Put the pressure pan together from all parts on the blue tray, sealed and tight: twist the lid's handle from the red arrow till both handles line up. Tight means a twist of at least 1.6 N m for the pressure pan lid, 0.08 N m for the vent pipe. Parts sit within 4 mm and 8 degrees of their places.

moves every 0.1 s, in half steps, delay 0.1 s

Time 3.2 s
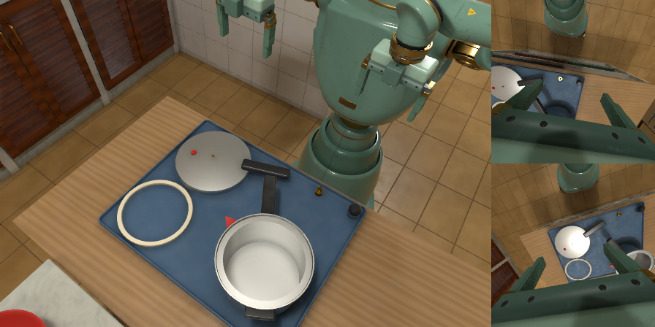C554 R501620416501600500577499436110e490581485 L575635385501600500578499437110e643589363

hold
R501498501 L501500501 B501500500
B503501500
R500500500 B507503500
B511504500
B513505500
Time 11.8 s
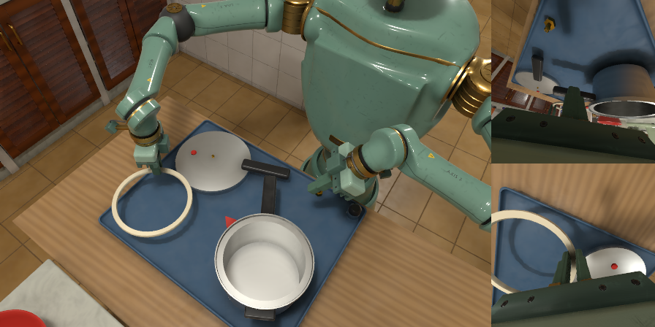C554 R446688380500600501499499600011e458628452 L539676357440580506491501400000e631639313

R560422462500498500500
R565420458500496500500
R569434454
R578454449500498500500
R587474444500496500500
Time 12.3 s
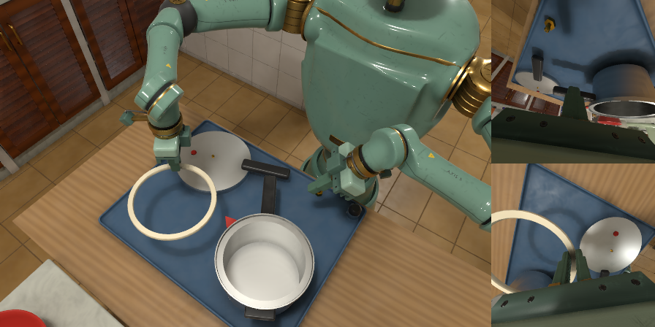C554 R464670368499600501497499600011e462619440 L539676357440580506491501400000e631639313

R592490441500496500500
R595496439499496499500
R595496439499496499500
R597500440499496499500
R595506444500496500500
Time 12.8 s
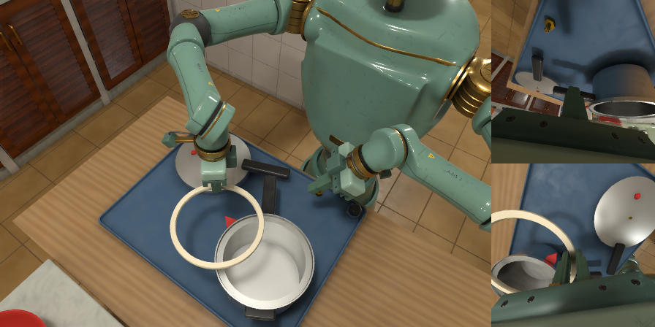C554 R490668352500600501493498600011e473618421 L539676357440580506491501400000e631639313

R585512448499496501500
R572516452497496500500
R552516465
R532512479
R515506492
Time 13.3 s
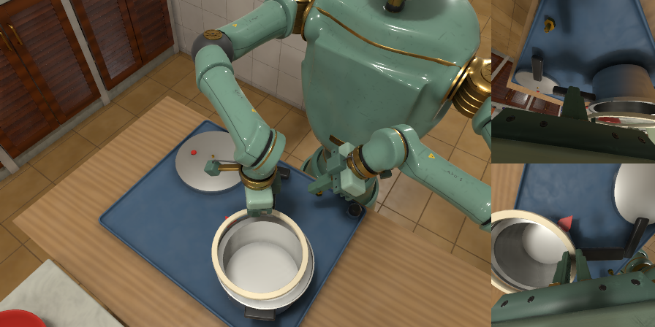C554 R508672340499600501491499600011e484620409 L539676357440580506491501400000e631639313

R504500499
R500498500
hold
R503500500
hold
hold
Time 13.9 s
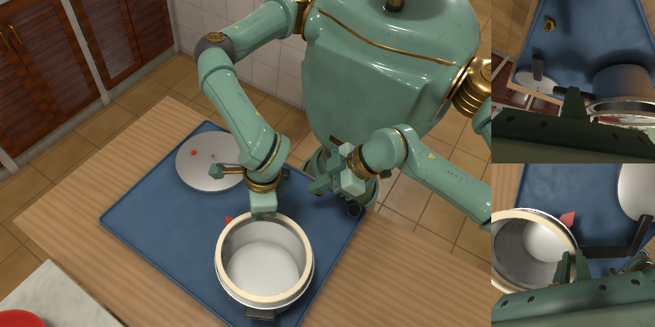C554 R508673340499600501491499600011e485621408 L539676357440580506491501400000e631639313

hold
R500502500
R501508501
R503514503
R503518503
R503516500499500499500
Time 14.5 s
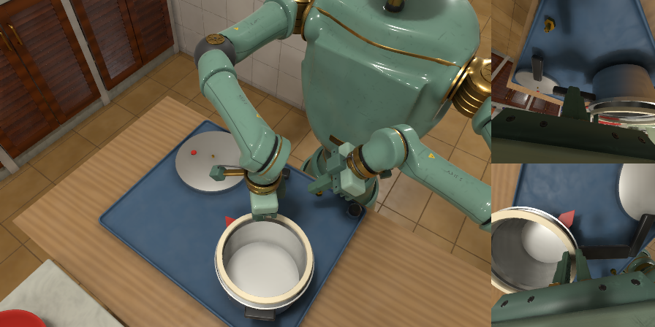C554 R508675340499600501491499600011e484623408 L539676357440580506491501400000e631639313

R501512501
R501508501
R500504500500500500500
hold
R500500500
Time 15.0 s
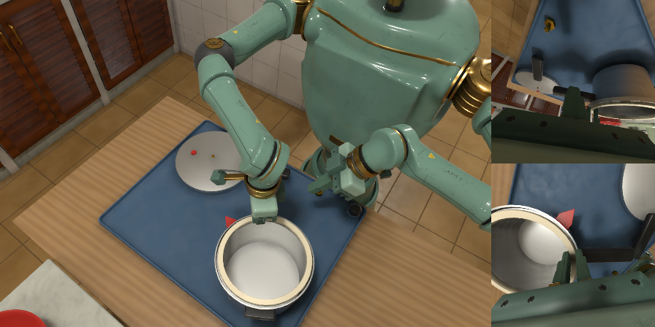C554 R509678340500600501491499600011e484624408 L539676357440580506491501400000e631639313

hold
hold
R500500500500500500519
hold
hold
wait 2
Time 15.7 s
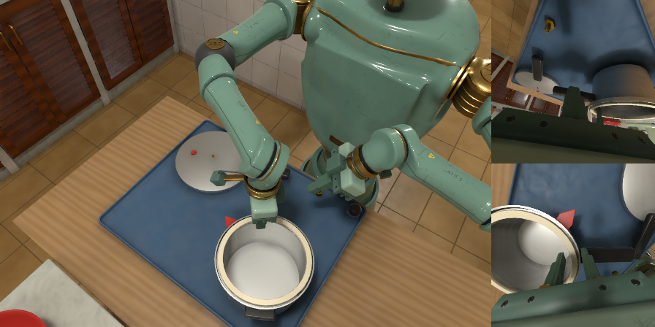C554 R509678340500600501491499600030e484624408 L539676357440580506491501400000e631639313

hold
R501490501
R502478509
R501468528500506500500
R500466554500512500511
R498476588500516500500
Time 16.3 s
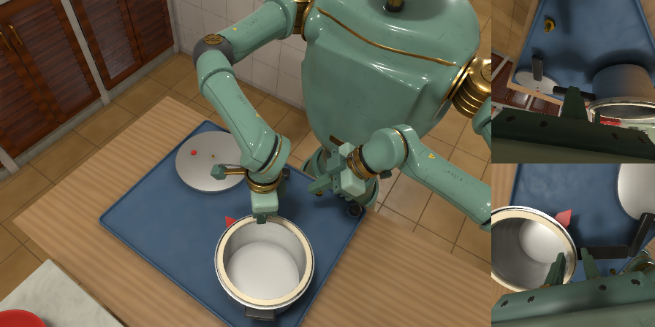C554 R509673344500600501494499600030e480621412 L539676357440580506491501400000e631639313

R497492613500522500520
R496508627501526499500e433526587
R496520630501526499504e443536586
R496540619503524500500
R494560602503520500500
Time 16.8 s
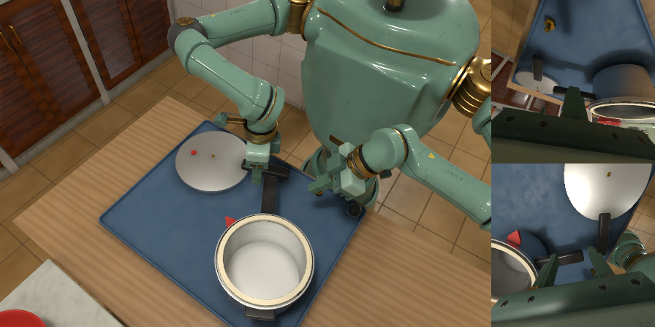C554 R508674375500600499515501599056e464628435 L539676357440580506491501400000e631639313

R497578578503516500500
R498586558501512499500
R499568535501508499500
R500542521
R501520510503502500500
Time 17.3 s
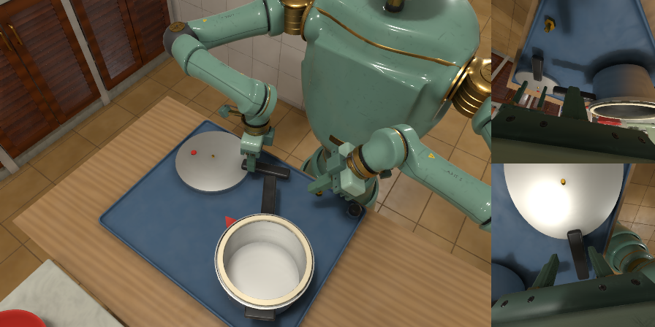C554 R507693391500600500526500596056e460640447 L539676357440580506491501400000e631639313

R501506504
R501500501500500500500
R501500501
hold
R501500501
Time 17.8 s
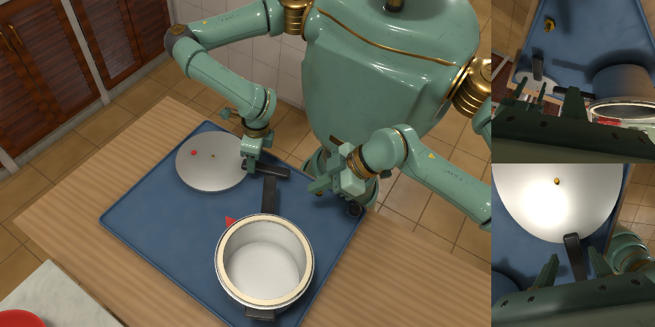C554 R507695392500600501527499596056e460640447 L539676357440580506491501400000e631639313

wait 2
R500514503500502500500
R498530504
R496546504
R496554504
R496542504
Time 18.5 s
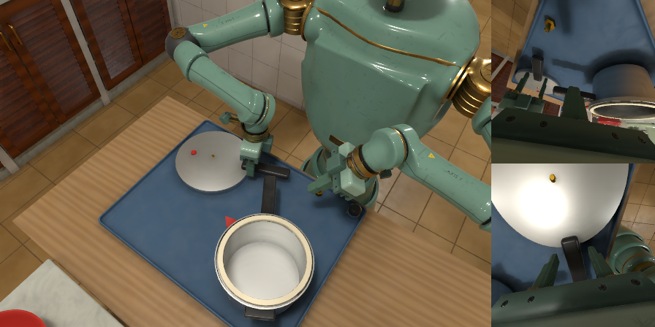C554 R506703393500600501528499596056e461646448 L539676357440580506491501400000e631639313

R496522504
R499508501
R499504501
hold
hold
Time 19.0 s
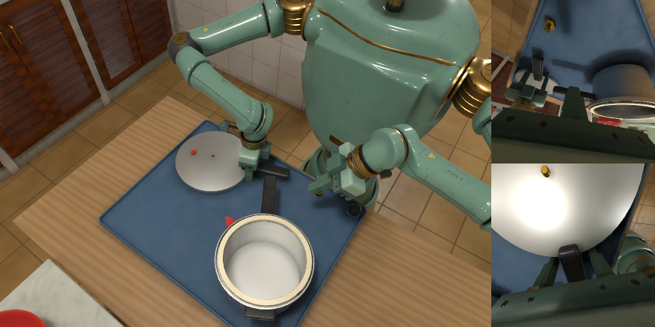C554 R506708393500600501527499596056e461647449 L539676357440580506491501400000e631639313

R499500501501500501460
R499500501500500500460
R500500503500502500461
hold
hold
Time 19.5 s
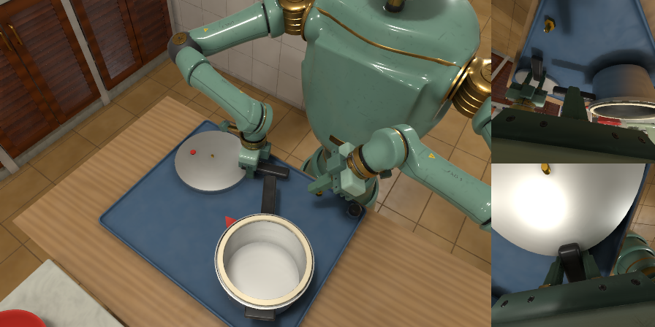C554 R506708393500600501528499596032e461647449 L539676357440580506491501400000e631639313

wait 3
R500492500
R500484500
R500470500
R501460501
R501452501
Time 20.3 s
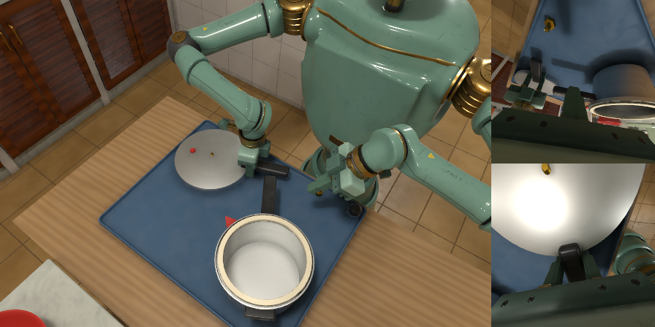C554 R506704393500600501528499596033e460644449 L539676357440580506491501400000e631639313

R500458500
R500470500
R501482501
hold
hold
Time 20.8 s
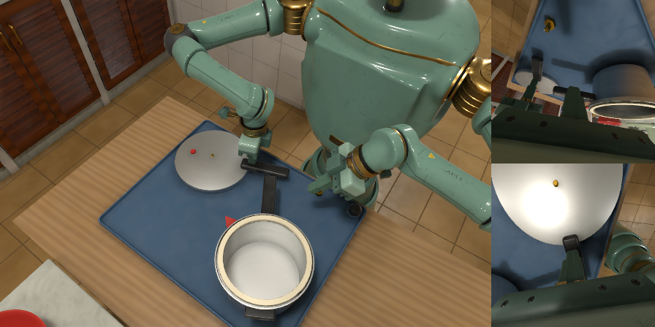C554 R506695393500600501528499596000e460640449 L539676357440580506491501400000e631639313

hold
R501496499500500500537
R503494497500500500540
R503494500500500500540
R501494501500500500517
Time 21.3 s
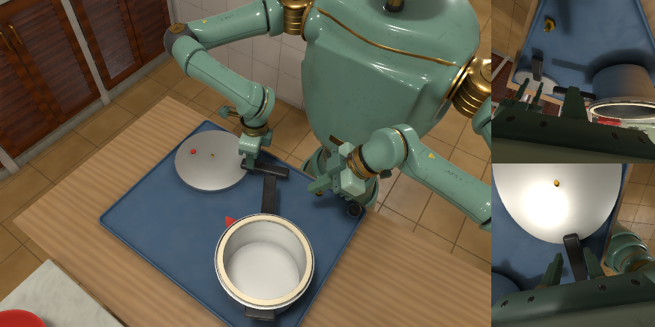C554 R506694393500600501528499596049e460640448 L539676357440580506491501400000e631639313

hold
R501498499
hold
R501498501
hold
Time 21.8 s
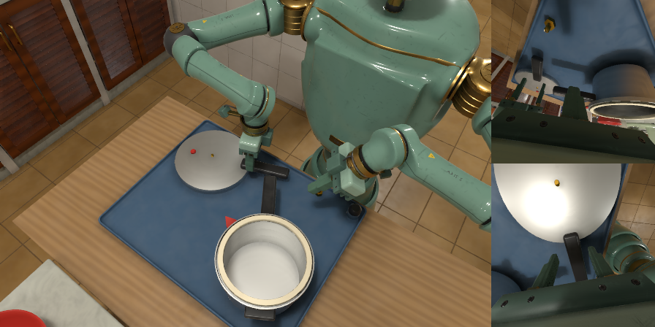C554 R506694393500600501528499596056e460640448 L539676357440580506491501400000e631639313

hold
R500500500
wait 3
R501508501
R501518501
R501534501
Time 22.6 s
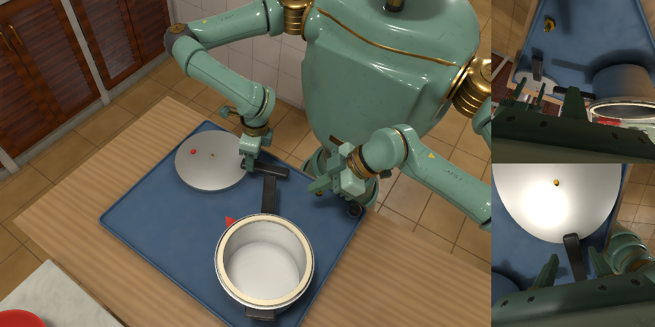C554 R506696393500600501528499596056e460641448 L539676357440580506491501400000e631639313

R499548501
R497548503
R494538503
R496524501
R499512501
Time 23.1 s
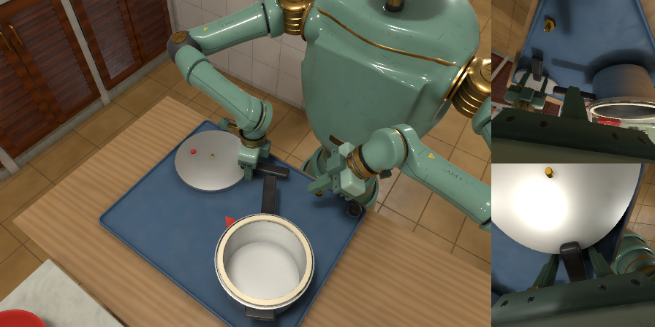C554 R505707393500600501528499596056e461647449 L539676357440580506491501400000e631639313

hold
hold
R499500501500500500460
R499500501500500500460
R500500500500500500460
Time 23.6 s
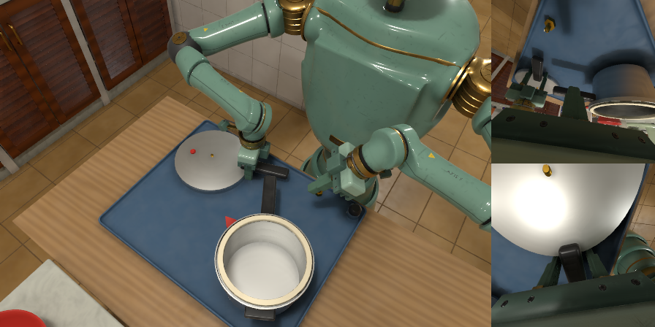C554 R505707393500600501528499596031e461647450 L539676357440580506491501400000e631639313

R500500500500500500490
R500500500500500500490
R501500501500500500490
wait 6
R501494501
R501484501
R500470500
R499458499
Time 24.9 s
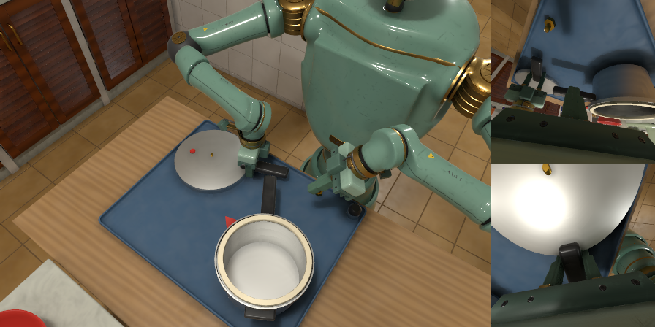C554 R505706393501600501528499596032e461646450 L539676357440580506491501400000e631639313

R500452500
R501454501
R501466501501500501500
R499478501
R499488501
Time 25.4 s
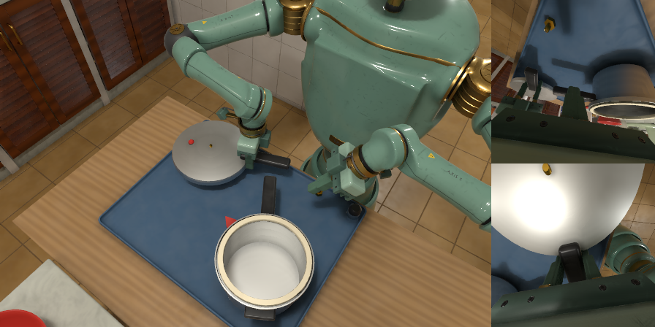C554 R505696393502600501528499596032e460641450 L539676357440580506491501400000e631639313

hold
hold
R499488496501494504500
R498476491501486504500
R495460483501472504500
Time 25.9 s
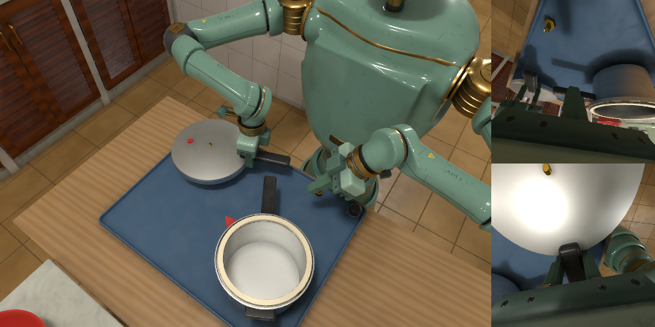C554 R505693392501600501523499597032e460639448 L539676357440580506491501400000e631639313

R494444473500460503500
R491428463500450503500
R490418456500442506500
R491424451500436506500
R491438451500436503500
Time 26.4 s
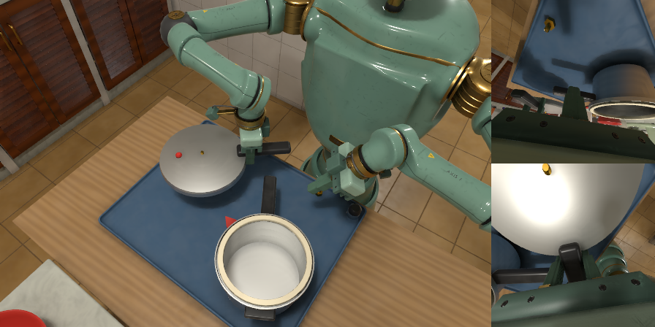C554 R503677383500600501479499598032e462624440 L539676357440580506491501400000e631639313

R489454451500436503500
R486468451498436504500
R486484451498434504500
R487492450498434504500
R489494448498434504500
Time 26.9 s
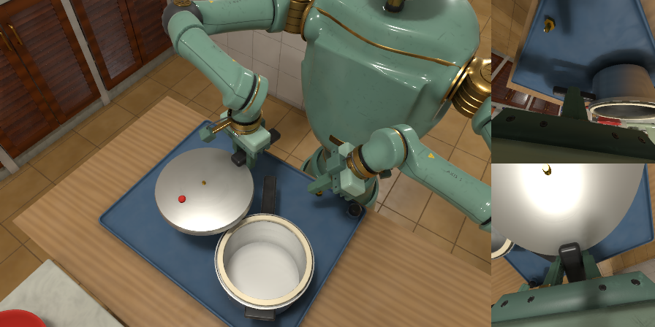C554 R499668368499600502421498561032e467615431 L539676357440580506491501400000e631639313

R487494447497434503500
R487496447497432503500
R486498448494432503500
R486498448496432501500
R486498448496432501500
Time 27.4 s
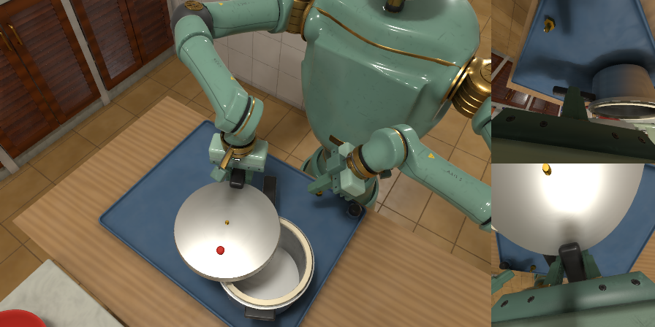C554 R496668355498600501400498506032e474612422 L539676357440580506491501400000e631639313

R487496450496434501500
R489496451496434501500
R491496457496444501500 L501498501
R491496465496454501500
R493496477497468500500
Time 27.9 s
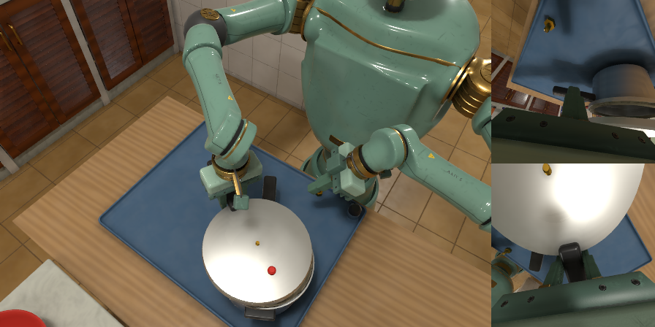C554 R493668342498600500415498448032e482611413 L539676357440580506491501400000e631639313

R496496487497482500500
R499496493
R499496499496498498500
R500496500
R500496500496500496500
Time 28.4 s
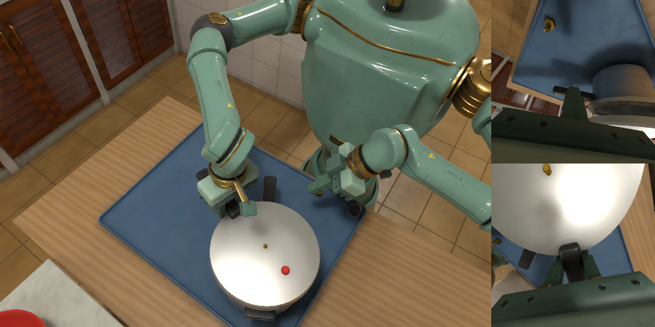C554 R492668339497600499422497437032e483611411 L539676357440580506491501400000e631639313

hold
R501496501
hold
hold
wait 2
R501494501497498497500
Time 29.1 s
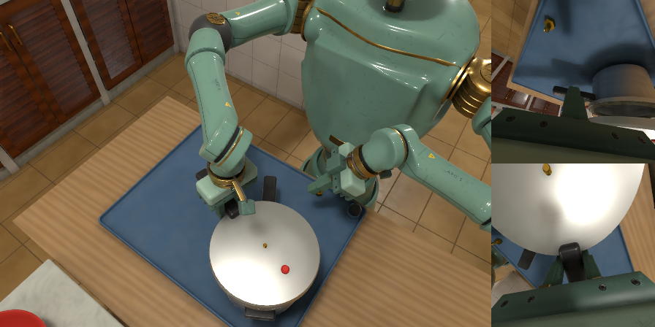C554 R492668339499600499422498438032e483612412 L539676357440580506491501400000e631639313

R503494500
R503494500
hold
hold
R501502501 L494504503500500508500
